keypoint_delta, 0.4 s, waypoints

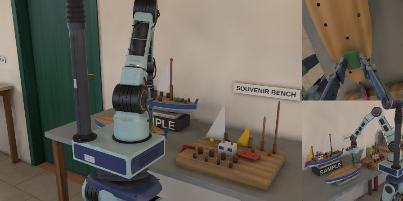R -23 514 1495, 0 100 0, 57 0 82, 35. Base. Camera 609, 0 26 97, 100 1 0

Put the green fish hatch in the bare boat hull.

R500508500506500507495501493 B500500500
